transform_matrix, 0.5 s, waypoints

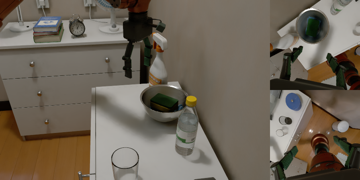R 510 5 401, 0 0 -100, 0 -100 0, 138. L 412 654 204, 1 1 -100, -2 -100 -1, 100. Camera 909 -11 656, -51 66 -55, 79 61 0
right matrix: 1.000 0.000 -0.003 0.510 0.000 -1.000 0.000 0.005 -0.003 0.000 -1.000 0.401; gripper: 0.138
left matrix: 1.000 -0.020 0.005 0.412 -0.020 -1.000 0.012 0.654 0.005 -0.012 -1.000 0.204; gripper: 0.100

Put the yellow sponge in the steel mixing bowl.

right matrix: 1.000 0.001 -0.001 0.510 0.001 -1.000 0.001 0.006 -0.001 -0.001 -1.000 0.401
left matrix: 1.000 -0.017 0.001 0.385 -0.017 -1.000 -0.001 0.644 0.001 0.001 -1.000 0.207
